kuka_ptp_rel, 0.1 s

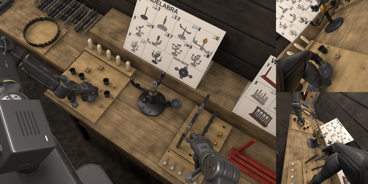R joints -40 118 44 110 130 -51 -35, 471 -225 324, 0 0 -100, 44 90 0, 81, tips 13 -10 103, 18 89 104, 3 89 105, -11 90 102, -24 88 86. L joints 73 83 -125 130 1 -45 91, 348 310 24, 0 1 -100, -100 3 0, 45, tips 13 -9 105, 20 -67 105, 5 -67 105, -8 -34 53, -18 -33 48. Torso joints 786. Base. Camera 188 -290 1190, 28 37 -89, 80 -59 1

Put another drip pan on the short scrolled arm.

L: GRIP(30.0)
L: SET_little({little_x -0.5, little_y 0.0, little_z -0.9})
